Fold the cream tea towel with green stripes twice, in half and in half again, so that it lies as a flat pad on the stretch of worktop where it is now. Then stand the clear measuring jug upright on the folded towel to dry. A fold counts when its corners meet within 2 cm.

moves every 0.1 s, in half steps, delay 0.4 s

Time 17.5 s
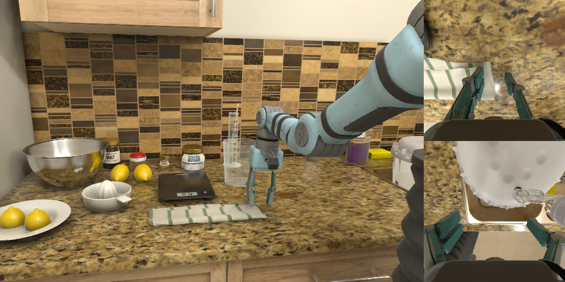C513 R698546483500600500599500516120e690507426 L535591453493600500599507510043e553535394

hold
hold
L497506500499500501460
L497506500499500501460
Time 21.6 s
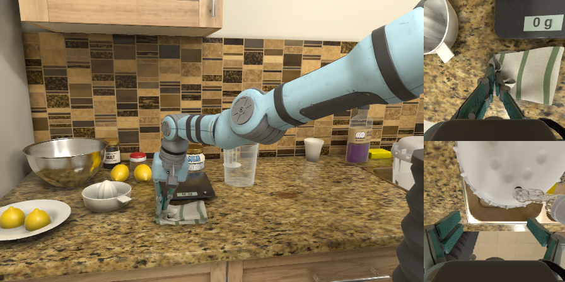C513 R698546483500600500599500516120e690507426 L469589439479595521596517521003e521521383

L507530501504500504500
L500526500507500504500
hold
hold
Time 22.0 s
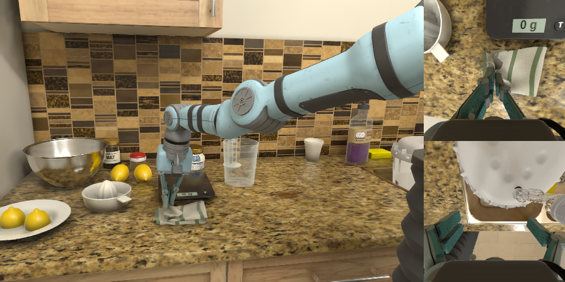C513 R698546483500600500599500516120e690507426 L474586440484597516597512520003e522518386

hold
L500500500
L503496500
L510474501494500494500
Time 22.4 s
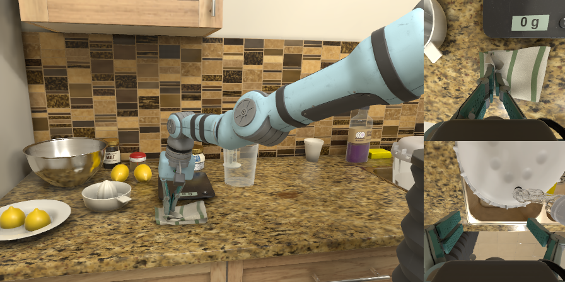C513 R698546483500600500599500516120e690507426 L474590440483597519597513521003e522522384

L518450504487500487500
L533436507484500484500
L548436509483500486500
L558442510483500486500
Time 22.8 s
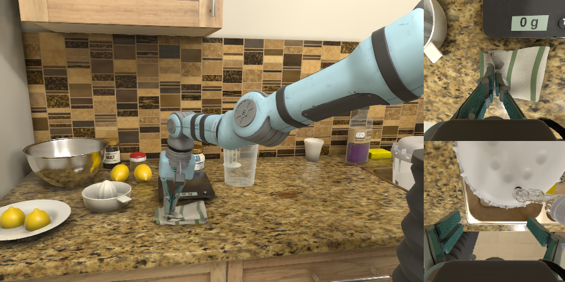C513 R698546483500600500599500516120e690507426 L475588440483597518597513521003e522522384

L561448510484500484500
L557462509486500486500
L545480506490500490500
L521504501496500496500
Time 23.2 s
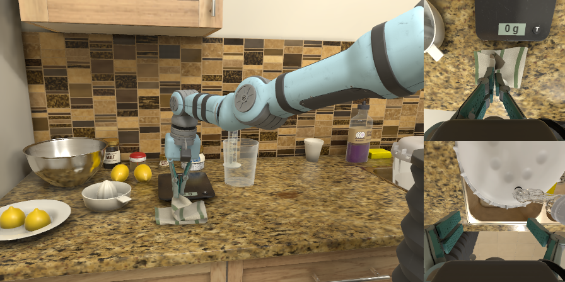C513 R698546483500600500599500516120e690507426 L483576442493599508598506520003e524514390

L493526496504500501500
L466540491510500507500
L449548489514500511500
L442550490514500511500
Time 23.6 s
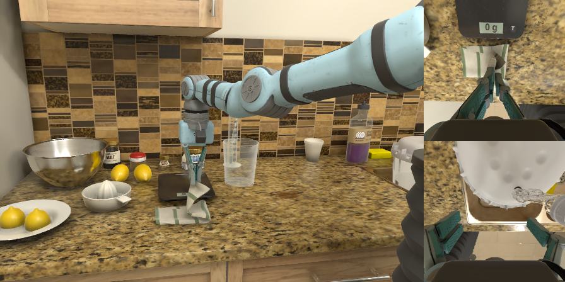C513 R698546483500600500599500516120e690507426 L491571444499600501598501519003e526512394

L448544493511498511500
L466526497508498508500
hold
hold
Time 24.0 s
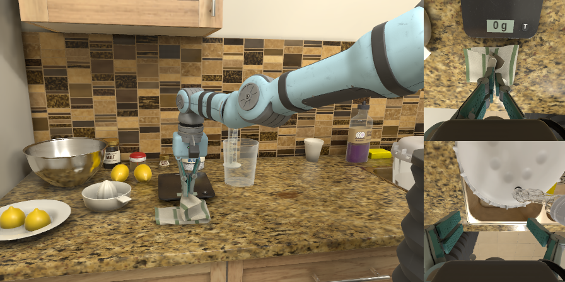C513 R698546483500600500599500516120e690507426 L483581441494599508598505519003e524514390

hold
hold
L483508497507500507500
L469516494510500513500
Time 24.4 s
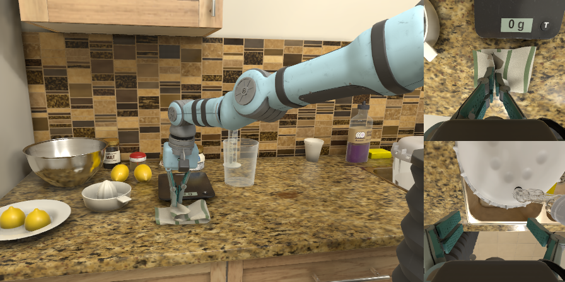C513 R698546483500600500599500516120e690507426 L478584441490599512598508520003e523512390

L473514493510500510500
L489506497
hold
hold
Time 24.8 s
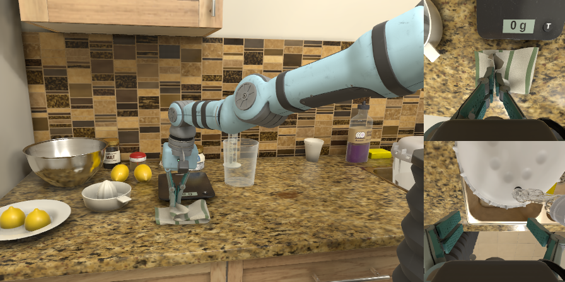C513 R698546483500600500599500516120e690507426 L476586440486598515597511521003e522518387

hold
hold
L490504496499500501513
L480508489
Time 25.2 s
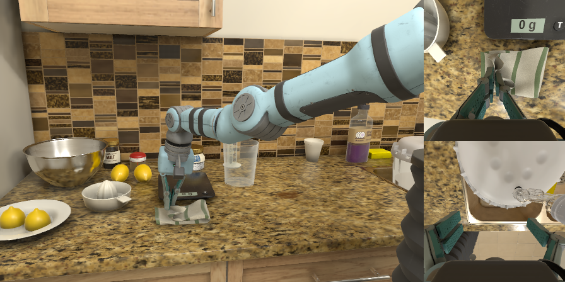C513 R698546483500600500599500516120e690507426 L474586440484597517597512521003e522520385

L469512483503500506500
L459514479507500510500
L448512476508500514500
L448508479507500513500
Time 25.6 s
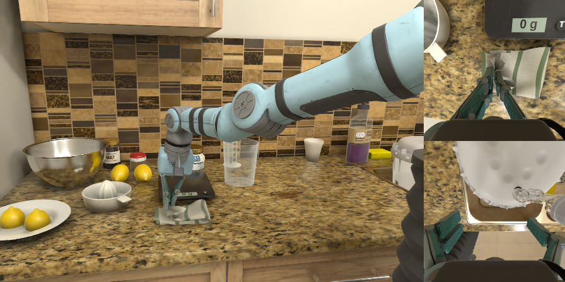C513 R698546483500600500599500516120e690507426 L473587439484597517597513521015e521516387

L465504487
L487500496501498504500e497492500
Le501500499
L499496501501500501500
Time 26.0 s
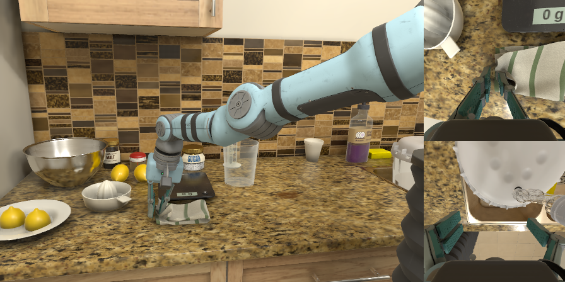C513 R698546483500600500599500516120e690507426 L463590435477595521596519521016e519517383

L501502499
hold
hold
L483498497504500507500
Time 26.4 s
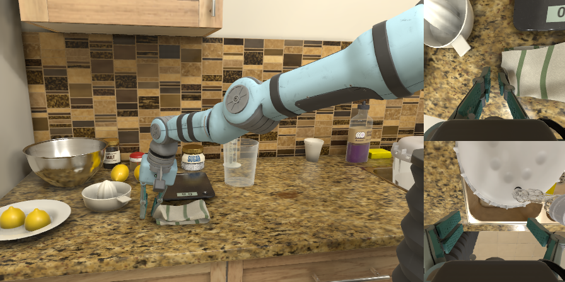C513 R698546483500600500599500516120e690507426 L462590434475594522595520522016e518516384

L469492497508500514500
L475472500506500508500
L497450508501500499500
L531442520494500489500
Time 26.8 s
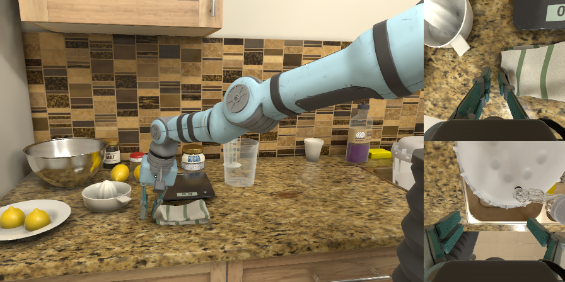C513 R698546483500600500599500516120e690507426 L460590434473594523595522522016e518517383

L562452526489500483500
L589474530487500479500
L603494530486502477500
L607512528483502477500
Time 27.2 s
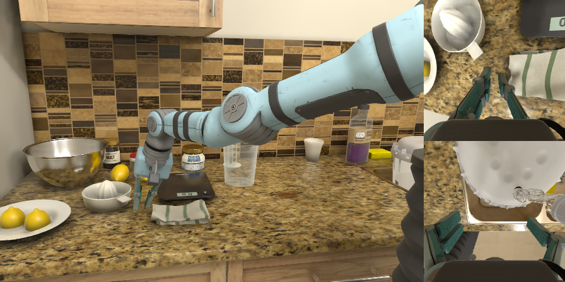C513 R698546483500600500599500516120e690507426 L459581436473593524595522522016e517520379

L606522527484500479500
L596532523484500482500
L578536516486500486500
L549524510
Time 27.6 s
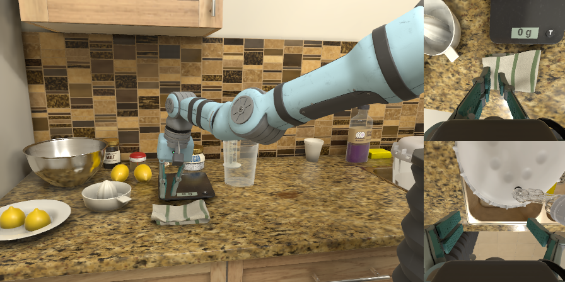C513 R698546483500600500599500516120e690507426 L478579442486598515597511520016e522521385

hold
hold
hold
hold
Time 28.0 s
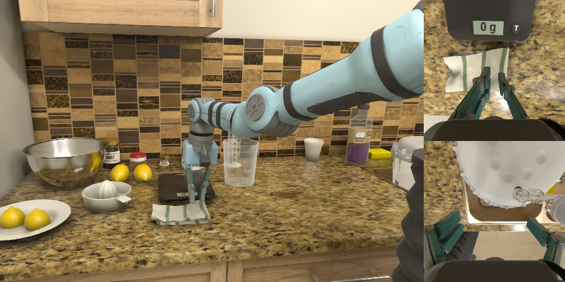C513 R698546483500600500599500516120e690507426 L494585446495600506598504520016e529519392

hold
L507514504501506501540
L511528509504510504540
L514536506503508503540
